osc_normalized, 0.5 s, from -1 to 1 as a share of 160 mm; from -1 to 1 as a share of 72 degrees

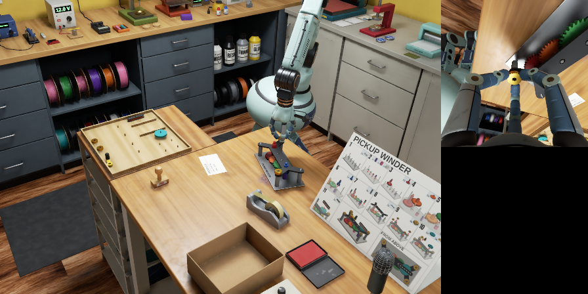R 53 -413 886, 0 1 -100, -56 -83 -1, 20, tips 0 -19 145, 15 10 146, -14 10 146. Base. Camera 539 -1807 1824, -40 73 -56, 88 48 1

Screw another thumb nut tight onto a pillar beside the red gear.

[0.001, 0.002, -0.001, -0.002, 0.013, -0.778, 0.92, 0.000, 0.000, 0.000, 0.000, 0.000, 0.000, 0.000, 0.000, 0.000, 0.000, 0.000, 0.000]
